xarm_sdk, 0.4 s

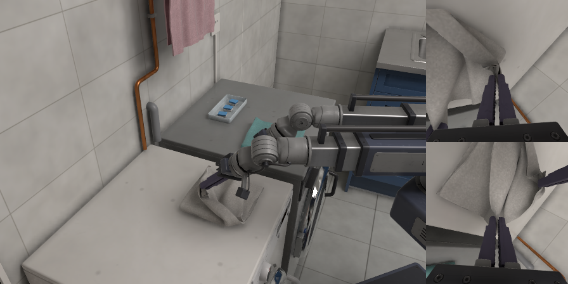R 396 593 940, 27 61 -74, 1 77 64, 4. L 340 722 943, 51 46 -73, -6 86 51, 5. Camera -420 965 1633, 78 -27 -56, -34 -94 -1
right.set_servo_cartesian([396.1, 592.6, 939.5, 139.3, 11.7, 169.1])
right.set_gripper_position(44)
left.set_servo_cartesian([339.7, 722.0, 942.6, 145.2, 27.5, 166.0])
left.set_gripper_position(49)

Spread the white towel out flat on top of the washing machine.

right.set_servo_cartesian([405.3, 603.8, 964.1, 133.3, 21.4, 174.5])
right.set_gripper_position(0)
left.set_servo_cartesian([342.2, 744.7, 984.0, 124.8, 15.6, 160.4])
left.set_gripper_position(0)
